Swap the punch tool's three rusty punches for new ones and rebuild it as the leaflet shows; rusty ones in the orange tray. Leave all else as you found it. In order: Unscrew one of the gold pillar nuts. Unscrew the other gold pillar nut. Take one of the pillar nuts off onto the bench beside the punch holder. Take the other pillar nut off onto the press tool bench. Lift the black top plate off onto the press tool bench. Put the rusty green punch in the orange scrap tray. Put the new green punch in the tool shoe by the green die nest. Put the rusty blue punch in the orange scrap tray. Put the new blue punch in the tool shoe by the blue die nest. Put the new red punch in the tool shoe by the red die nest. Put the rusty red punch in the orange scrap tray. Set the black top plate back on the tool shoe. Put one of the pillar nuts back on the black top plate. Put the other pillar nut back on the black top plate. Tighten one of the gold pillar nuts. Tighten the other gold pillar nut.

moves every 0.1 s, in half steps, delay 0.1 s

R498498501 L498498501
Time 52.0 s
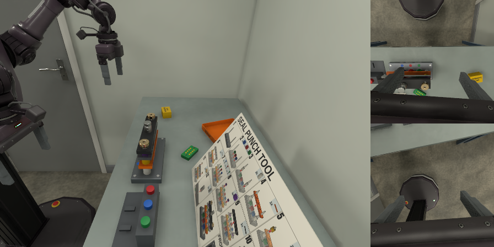C531 R407588333501600500495500400110e363510275 L434562424500600500505500600110e378491474

R497482500e497486505
R496454501e486466512 L496500501
R497426503e474446519 L496500501
R497408503e466432528
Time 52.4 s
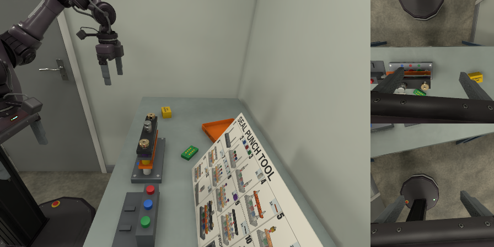C531 R407581333500600500495500400110e362507276 L434562424500600500505500600110e378491474

R497414503e465436530
R497434503e474450528
R498460501e487470519
hold
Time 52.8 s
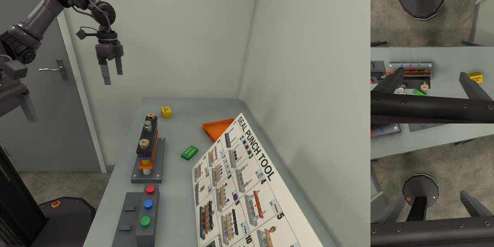C531 R407564334501600500495500400110e354494281 L434562424500600500505500600110e378491474

R499498498
hold
hold
hold
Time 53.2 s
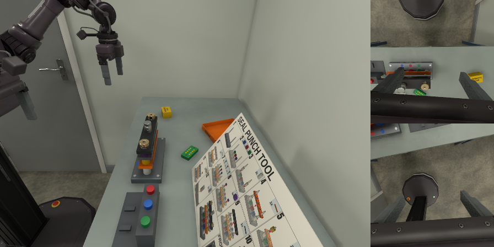C531 R407564333500600500495500400110e353492282 L435562424500600500505500600110e378491474

hold
R494498502
hold
hold
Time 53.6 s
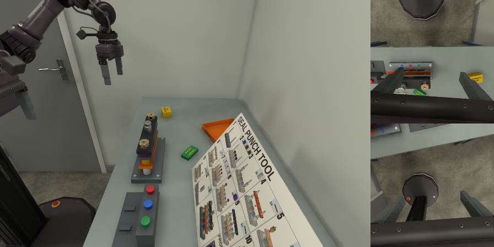C531 R407563334500600500495500400110e353492282 L434562424500600500505500600110e378491474

hold
B503500501
B509500503
B518500505
B527500507
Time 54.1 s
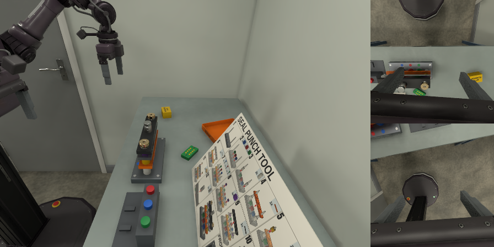C531 R408563334501600500495500400110e355492282 L435562425500600500504500600110e379491474

B535500510
B540500512
B543501512
B545501512
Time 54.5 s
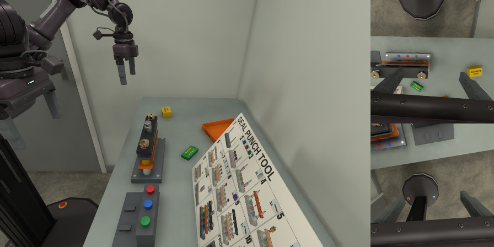C531 R425564336500600500498500400110e373492283 L450562427500600500501500600110e392491475

B545500513
B542500513
B538500511
B533500509
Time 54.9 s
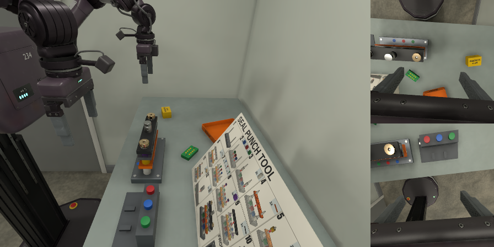C531 R449564341500600500502500400110e401492285 L470562433500600500497500600110e411491479

B526500507
B517501505
B508500502
hold
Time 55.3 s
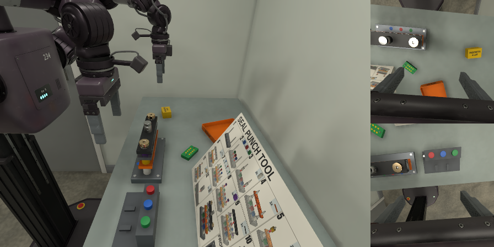C531 R460564343500600500504500400110e411493286 L479562436500600500495500600110e417490480

hold
hold
hold
hold
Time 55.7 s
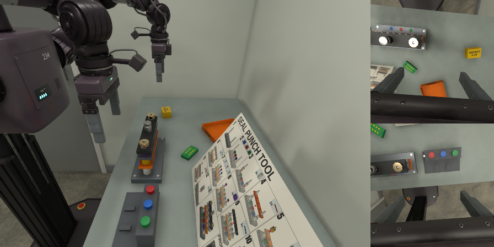C531 R459563343501600500504500400110e411492286 L478562435500600500495500600110e417491480

hold
hold
hold
R499506511500472500460e499484517 L492508494500530500460e493484485
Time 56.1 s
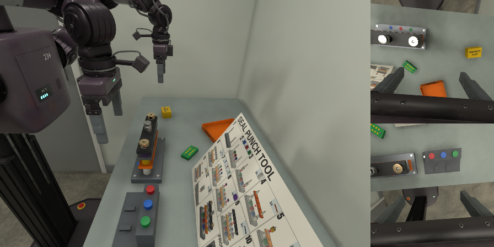C531 R460564343500600500504500400110e411492286 L479562436500600500495500600110e418491480

R505516522500440500460e502478527 L491518486500562500460e484470474
R509524529500418500460e515484530 L489524483500586500460e486476478
R511528535500404500500e523490530 L486528480500600500500e499494490
R513530537500398500460e530496530 L486530478500606500460e506500492
